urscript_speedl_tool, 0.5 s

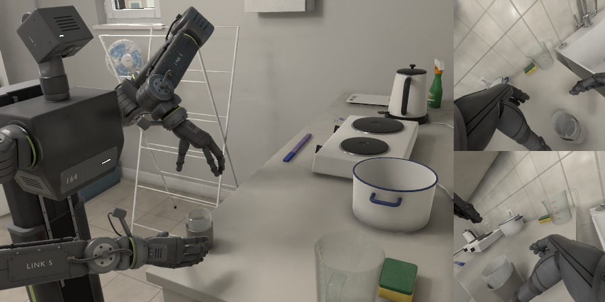R -120 511 762, 31 37 87, 94 0 -33, 81, tips 13 -10 103, 18 89 104, 3 89 105, -11 90 102, -24 87 86. L -87 390 859, 0 100 0, -94 0 33, 81, tips 13 10 103, 17 -87 105, 4 -90 105, -11 -90 102, -23 -88 86. Camera 586, -2 37 93, 100 5 0

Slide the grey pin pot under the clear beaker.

speedl(in_tool([0.017, 0.000, -0.029, 0.00, 0.00, 0.00]), a=5) # right
rq_move(0) # right
set_thumb([0.000, 0.000, 0.000]) # right
set_index([0.000, 0.000, 0.000]) # right
set_middle([0.000, 0.000, 0.000]) # right
set_ring([0.000, 0.000, 0.000]) # right
set_little([0.000, 0.000, 0.000]) # right
speedl(in_tool([0.000, -0.002, 0.001, 0.00, 0.00, 0.00]), a=5) # left
rq_move(0) # left
set_thumb([0.000, 0.000, 0.000]) # left
set_index([0.000, 0.000, 0.000]) # left
set_middle([0.000, 0.000, 0.000]) # left
set_ring([0.000, 0.000, 0.000]) # left
set_little([0.000, 0.000, 0.000]) # left
